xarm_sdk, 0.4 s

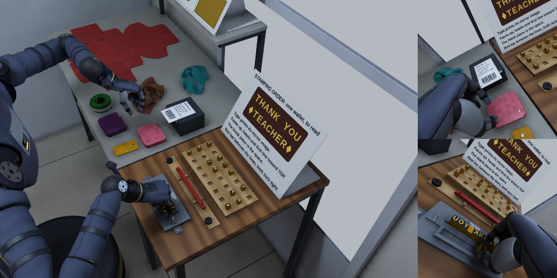R 459 -260 50, 11 1 -99, 99 13 11, 3, tips 16 33 124, 16 58 125, 6 45 63, -10 42 56, -22 41 51. L 483 92 143, 3 -24 -97, -99 -13 0, 11, tips 15 -28 124, 15 -65 125, 6 -44 74, -10 -40 66, -22 -39 59. Camera 346 -934 1061, 26 63 -73, 92 -38 0
right.set_servo_cartesian([458.6, -259.5, 50.3, 173.8, 0.0, 97.3])
right.set_gripper_position(29)
right.move_thumb(15.6, 33.0, 124.1)
right.move_index(16.1, 57.9, 125.2)
right.move_middle(6.5, 44.7, 63.3)
right.move_ring(-10.3, 42.1, 55.9)
right.move_little(-21.8, 41.4, 51.1)
left.set_servo_cartesian([482.8, 91.9, 142.6, -180.0, -13.8, -82.5])
left.set_gripper_position(97)
left.move_thumb(14.7, -28.3, 124.3)
left.move_index(15.3, -64.8, 125.0)
left.move_middle(6.2, -43.7, 74.4)
left.move_ring(-9.9, -40.3, 66.0)
left.move_little(-21.6, -39.0, 59.5)

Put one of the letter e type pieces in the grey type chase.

right.set_servo_cartesian([458.1, -261.3, 42.3, 176.3, 0.4, 96.8])
right.set_gripper_position(0)
right.move_thumb(16.3, 44.3, 120.3)
right.move_index(18.0, 47.6, 121.2)
right.move_middle(6.5, 44.7, 63.2)
right.move_ring(-10.5, 42.4, 55.6)
right.move_little(-21.1, 40.7, 51.8)
left.set_servo_cartesian([483.0, 92.1, 142.5, -180.0, -13.8, -82.5])
left.set_gripper_position(100)
left.move_thumb(14.8, -28.1, 124.3)
left.move_index(15.1, -65.3, 125.1)
left.move_middle(6.1, -43.6, 74.4)
left.move_ring(-9.9, -40.4, 66.0)
left.move_little(-21.4, -39.0, 59.5)
